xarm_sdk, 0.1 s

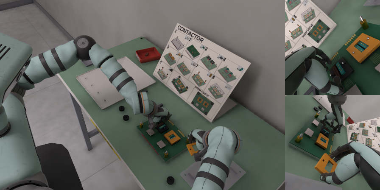R 603 -207 939, 0 0 -100, 25 97 0, 38, tips 13 14 105, 19 64 105, 3 65 105. L 577 -23 892, -1 0 -100, -100 -6 1, 22, tips 13 -15 91, 14 -63 91, 5 -36 63. Base. Camera 211 -488 1647, 36 61 -70, 86 -51 0
right.set_servo_cartesian([602.9, -206.9, 938.9, -179.9, 0.2, 165.4])
right.set_gripper_position(401)
right.move_thumb(12.7, 13.7, 104.6)
right.move_index(18.5, 64.0, 105.3)
right.move_middle(3.4, 64.6, 105.5)
left.set_servo_cartesian([576.6, -23.4, 892.2, 179.5, 0.0, -86.3])
left.set_gripper_position(229)
left.move_thumb(13.0, -15.3, 90.5)
left.move_index(13.6, -63.0, 91.1)
left.move_middle(5.4, -36.2, 62.7)
base.move(0.0, 0.0, 0.0)

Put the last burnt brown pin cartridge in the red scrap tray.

right.set_servo_cartesian([602.9, -207.0, 939.0, -179.9, 0.2, 165.4])
right.set_gripper_position(249)
right.move_thumb(14.8, 41.8, 97.4)
right.move_index(17.6, 45.2, 100.4)
right.move_middle(3.6, 53.6, 102.7)
left.set_servo_cartesian([576.3, -24.8, 889.0, 179.5, 0.0, -86.3])
left.set_gripper_position(227)
left.move_thumb(13.0, -15.2, 90.6)
left.move_index(13.7, -63.1, 90.9)
left.move_middle(5.4, -36.2, 62.9)
base.move(0.1, -0.1, 0.0)
